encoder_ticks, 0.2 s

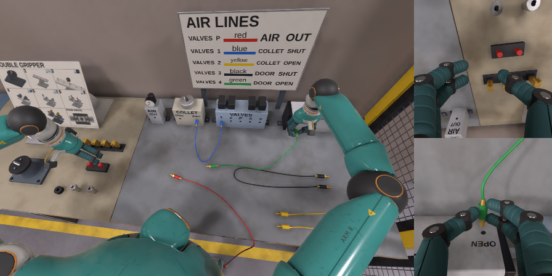R joints 76 64 -66 62 -90 83 100, 571 -414 61, 7 2 -100, -7 100 1, 7, tips 0 -13 145, 12 13 147, -12 11 147. L joints 76 95 -58 127 -78 85 132, 350 320 156, 8 -1 -100, 16 99 0, 40, tips 0 29 145, 12 -28 147, -12 -28 146. Torso joints 488. Base. Camera 106 -171 732, 51 14 -85, 13 -99 -8
2914,2778,1299,2755,1026,2996,3184,7,0,-13,145,12,13,147,-12,11,147,2911,3133,1387,3496,1157,3020,3550,40,0,29,145,12,-28,147,-12,-28,146,488,0,0,2048

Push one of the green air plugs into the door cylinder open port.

2914,2778,1299,2755,1026,2996,3184,0,0,-6,143,12,7,145,-12,7,145,2911,3134,1388,3496,1157,3020,3550,40,0,29,145,12,-28,147,-12,-28,146,488,0,0,2048
